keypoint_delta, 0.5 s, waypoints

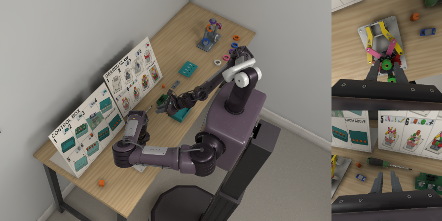R 162 1557 1187, -69 71 16, 24 1 97, 19. L 56 1589 940, 0 100 0, 80 -1 60, 35. Base. Camera 1674, 10 79 60, 99 -13 0

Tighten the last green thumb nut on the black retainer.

R500500500 L501501499441499521555499480
